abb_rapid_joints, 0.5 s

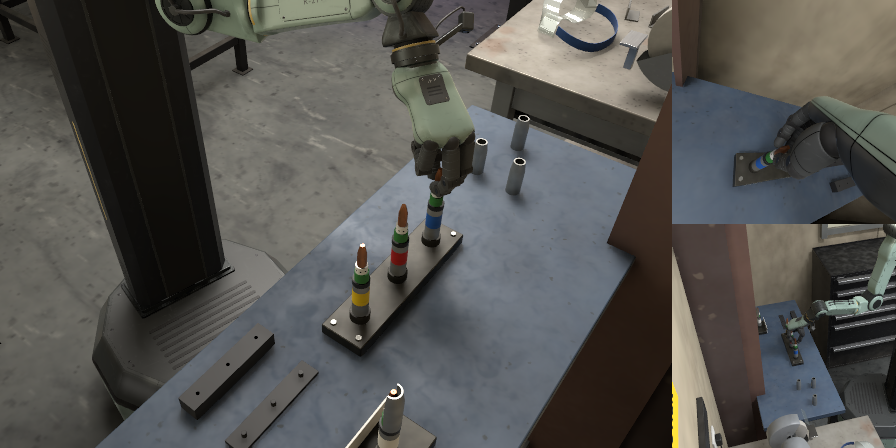R joints -30 10 98 -27 -82 44, 586 200 154, 0 -1 -100, 96 -29 0, 8, tips 20 43 148, 31 69 149, 8 71 148, -13 51 67. Torso joints 844. Base. Camera 1077 -351 767, -57 43 -70, 60 80 0
MoveAbsJ [-29.7,9.5,98.4,-26.6,-81.6,44.3], vmax, fine, tool0;
g_MoveTo 8.3;
Set_thumb [19.8,42.8,148.0];
Set_index [30.9,69.3,148.7];
Set_middle [8.3,71.1,148.3];
Set_ring [-13.4,51.3,66.9];
Set_torso [844.1];
Set_base [0.0,0.0,0.0];

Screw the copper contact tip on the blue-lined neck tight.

MoveAbsJ [-19.3,6.8,101.9,-0.3,-71.9,0.2], vmax, fine, tool0;
g_MoveTo 7.1;
Set_thumb [20.6,42.9,148.0];
Set_index [30.9,69.6,148.6];
Set_middle [8.3,70.2,148.3];
Set_ring [-13.4,51.3,67.9];
Set_base [-0.1,0.0,0.0];
